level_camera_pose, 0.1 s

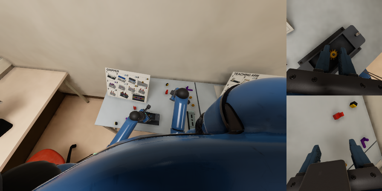R 257 704 405, 8 88 46, 46 -45 77, 69. L 52 798 262, 47 82 31, 55 0 -84, 23. Base. Head -16 60. Camera 895, 0 87 50, 100 0 0
R564676351508588546546455577069 L513700316547582531555500416023 B500500500 E500500

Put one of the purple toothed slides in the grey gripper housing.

L510695314
